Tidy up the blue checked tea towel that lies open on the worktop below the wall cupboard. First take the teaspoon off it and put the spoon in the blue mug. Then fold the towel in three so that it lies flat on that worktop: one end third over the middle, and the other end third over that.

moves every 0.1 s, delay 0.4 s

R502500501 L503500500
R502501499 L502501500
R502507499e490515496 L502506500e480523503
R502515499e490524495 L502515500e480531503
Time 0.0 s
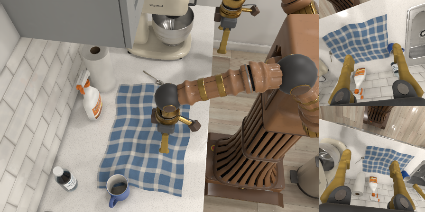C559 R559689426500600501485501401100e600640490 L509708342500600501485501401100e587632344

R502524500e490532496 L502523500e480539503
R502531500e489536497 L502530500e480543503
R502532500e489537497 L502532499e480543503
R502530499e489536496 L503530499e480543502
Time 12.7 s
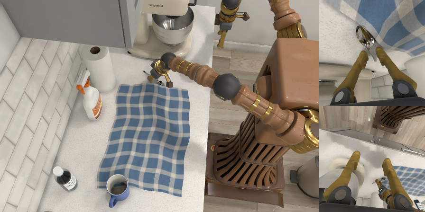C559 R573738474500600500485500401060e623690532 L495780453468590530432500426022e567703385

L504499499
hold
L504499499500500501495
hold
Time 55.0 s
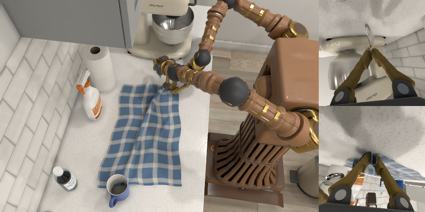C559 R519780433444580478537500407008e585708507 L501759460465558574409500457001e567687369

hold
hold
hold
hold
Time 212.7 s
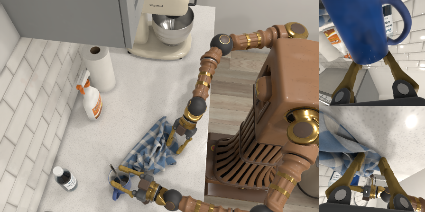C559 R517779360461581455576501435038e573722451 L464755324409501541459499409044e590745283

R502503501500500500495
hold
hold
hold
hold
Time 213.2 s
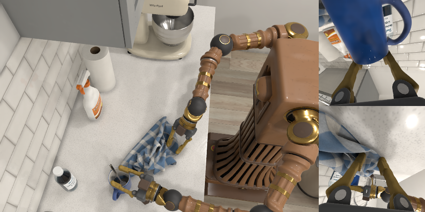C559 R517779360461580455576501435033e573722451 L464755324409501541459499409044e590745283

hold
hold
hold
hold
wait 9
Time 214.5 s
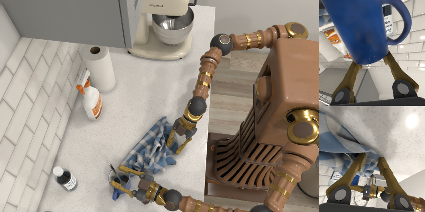C559 R517779360460580455576501435033e573722452 L464755324409501541459499409044e590745283

hold
hold
hold
hold
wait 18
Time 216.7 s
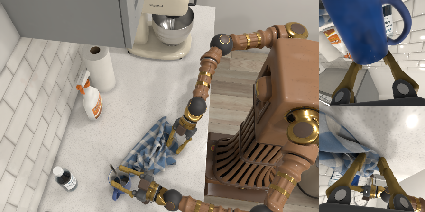C559 R517779360460580455576501435033e573722452 L464755324409501541459499409044e590745283

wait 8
R502502501500500499495
hold
R501502501500500499490
R501502501
R501502501500500499496
R500502502
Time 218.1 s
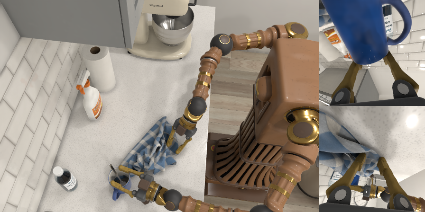C559 R517779360461580455576501435029e573722452 L464755324409501541459499409044e590745283

R500502502500500500495
hold
R501501502500500500496
R500501502
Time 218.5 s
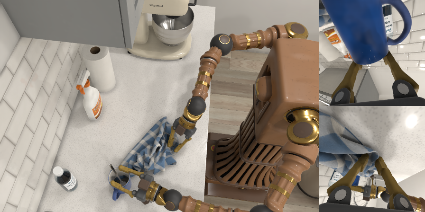C559 R517779361461580455576501435019e573722452 L464755324409501541459499409044e590745283

R500501502500500499497
hold
hold
R501500501
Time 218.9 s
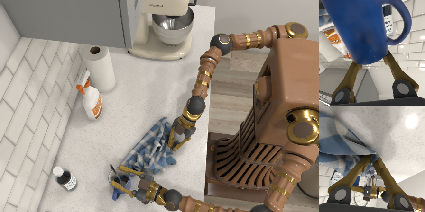C559 R516779361461580455576501435009e573722452 L464755324409501541459499409044e590745283

R500500502
hold
R500500502
hold
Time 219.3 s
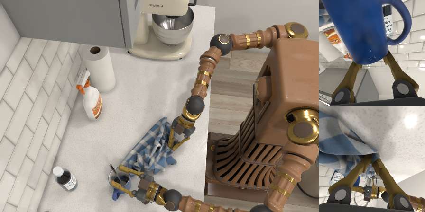C559 R516780361462581455576500435004e573723452 L464755324409501541459499409044e590745283

R501500502
hold
hold
hold
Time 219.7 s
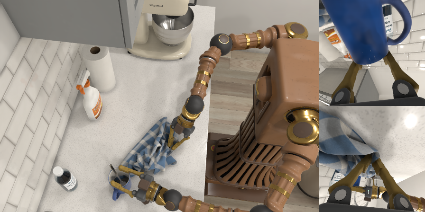C559 R516779362462581455576500435004e573723453 L464755324409501541459499409044e590745283

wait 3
R503497502501501500500
R505495505
R509491510502502499500
R512488514502503499500
R515486518502503498500
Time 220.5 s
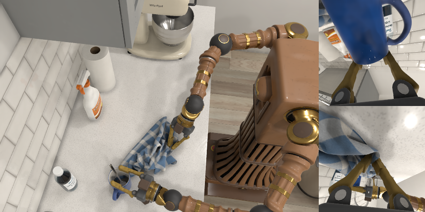C559 R515779362462581455576500435004e573723453 L464755324409501541459499409044e590745283

R516485521503504498500
R516487523503504497500
R515488524503505496500
R514491526503505496500
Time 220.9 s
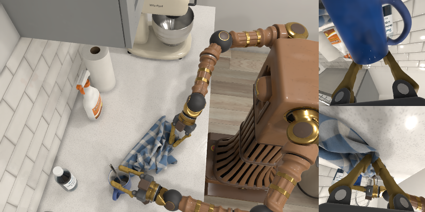C559 R517777365461582457575501434004e573720456 L464755324409501541459499409044e590745283

R513493527503506496500
R513495529504506496500
R512497530504506496500
R512499531504506496500
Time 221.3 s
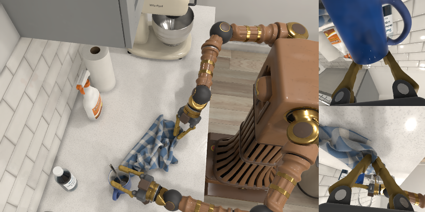C559 R522773372461584461572501430004e573714462 L464755324409501541459499409044e590745283

R511500531504506496500
R511501530504506496500
R510502527503506496500e500507518
R508503522503505497500
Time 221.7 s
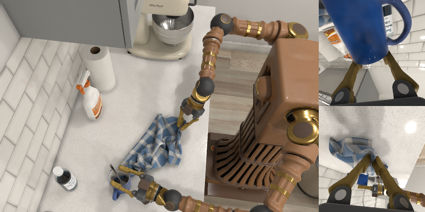C559 R526771382463586467567500426004e573710470 L464755324409501541459499409044e590745283

R505502516
R503502510502502498500
R502501505501501499500
hold
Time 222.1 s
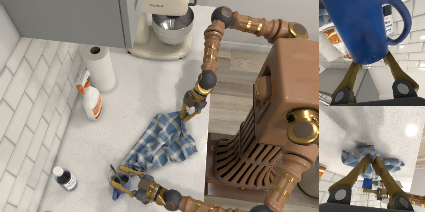C559 R530771392464589472562500421004e575708477 L464755324409501541459499409044e590745283

hold
hold
hold
hold
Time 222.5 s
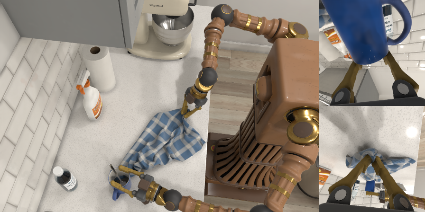C559 R531771396465590475559501420004e575708480 L464755324409501541459499409044e590744283

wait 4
R500496499
R498491500499500501500
R496485500498500503500
R493479501497500504500
R492473501496500505500
R490468500496500505500
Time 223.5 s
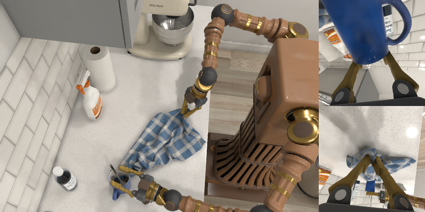C559 R531771396465590475559501420004e575708480 L464755324409501541459499409044e590744283

R489466500495500506500
R488465500495500507500
R487465499495500507500
R487465497495500507500
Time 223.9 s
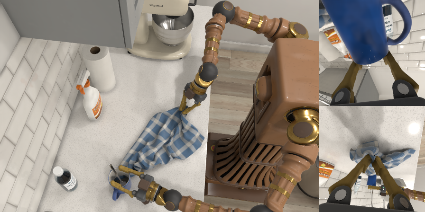C559 R528764397461588472559500420004e576705482 L464755324409501541459499409044e590744283

R486465496495500506500
R485466496496500506500
R484467495496500506500
R483468493496500506500
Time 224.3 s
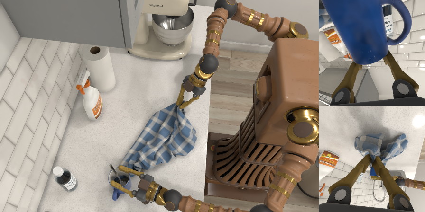C559 R524753397455583467559501420004e578701484 L464755324409501541459499409044e590744283

R483468491495500506500
R482469490495500506500
R482469489495500506500
R482470488496500506500
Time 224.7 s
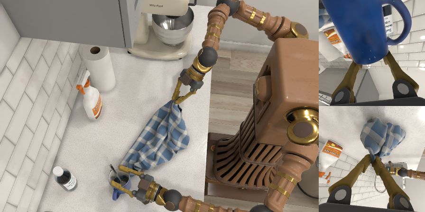C559 R518741396449578463559501420004e579698484 L464755324409501541459499409044e590744283

R483472489496500506500
R486475490496500505500
R489480492497500504500
R492485494498500503500
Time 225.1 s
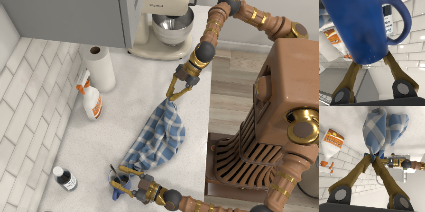C559 R512731393444572459559500420004e579696482 L464755324409501541459499409044e590744283

hold
hold
hold
R501499499
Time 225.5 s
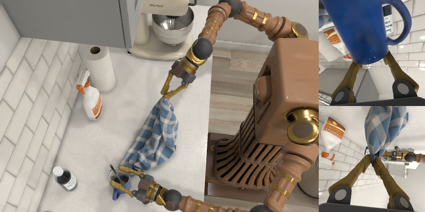C559 R507723390441568456559500420004e579694478 L464755324409501541459499409044e590744283

hold
R501500499
hold
hold
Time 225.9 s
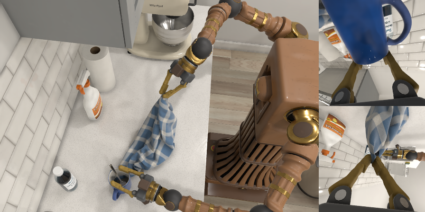C559 R506722389440567456559500420004e580694477 L464755324409501541459499409044e590744283

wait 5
R502504499
R503508498501500498500
R505516496503499496500
R506522495505498494500
R507528493506498493500
R508530492506498493500
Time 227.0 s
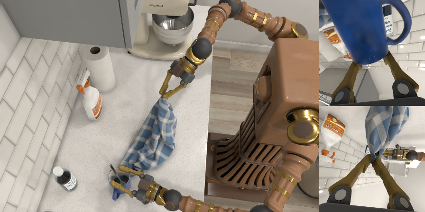C559 R506722389440567456559500420004e579694477 L464755324409501541459499409044e590744283

R507531489505497494500
R506531488503497495500
R504530485502497497500
R502529484502497498500
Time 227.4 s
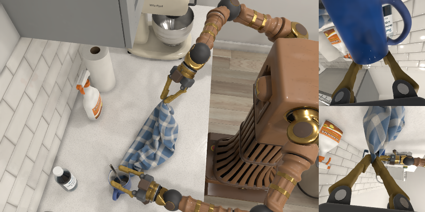C559 R508730387445573459561501421004e578696475 L464755324409501541459499409044e590744283

R501526481502497498500
R501525479502497498500
R501524477502497498500
R501524476501497498500
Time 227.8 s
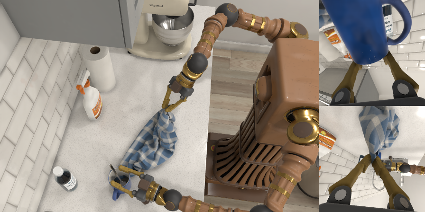C559 R509740383451577460564500423004e576700471 L464755324409501541459499409044e590744283

R501522476501497499500
R501520477501498499500
R501516480501498499500
R502512485
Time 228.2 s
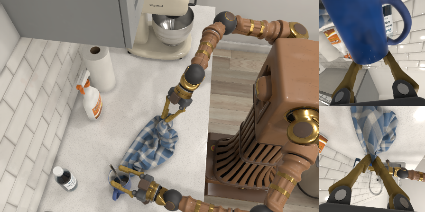C559 R509748376454579460566501425004e575704464 L464755324409501541459499409044e590744283

R502507491
hold
hold
hold
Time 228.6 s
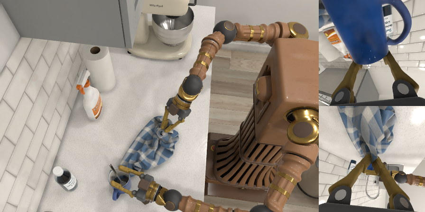C559 R508755369456580460568500427004e574709456 L464755324409501541459499409044e590744283

hold
hold
hold
hold
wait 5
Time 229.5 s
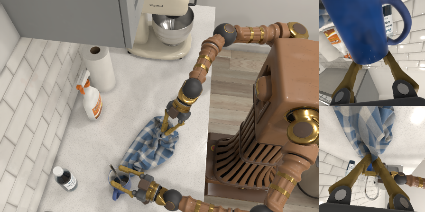C559 R508756368457580459569500427004e574710454 L464755324409501541459499409044e590744283

hold
hold
hold
hold
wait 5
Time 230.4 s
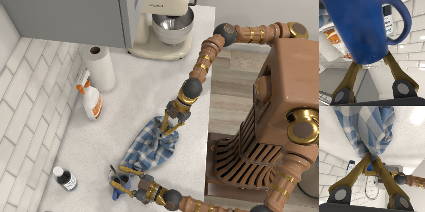C559 R508756368457580459569500427004e574710454 L464755324409501541459499409044e590744283

hold
hold
hold
hold
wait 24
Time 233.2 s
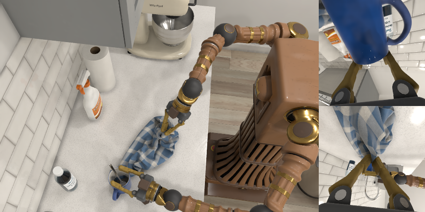C559 R508756368457580459569500427004e574710454 L464755324409501541459499409044e590744283

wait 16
R506501496501499500500
R511503491501497500500
R518506485501495499500
R523508481501494499500
R527509479501493499500
R529510478501492500500
